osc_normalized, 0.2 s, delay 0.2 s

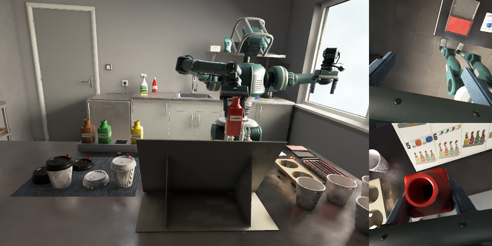R 631 -232 274, 58 -4 -82, -8 -100 0, 56. L 279 380 342, 0 0 -100, 0 -100 0, 110. Base. Camera 1460 -498 467, -96 8 -27, 7 100 5

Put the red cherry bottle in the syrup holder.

[-0.132, -0.255, 0.052, 0.001, -0.004, 0.008, 0.17, 0.000, 0.000, 0.000, 0.000, 0.000, 0.000, -1.00, 0.000, 0.000, 0.000]
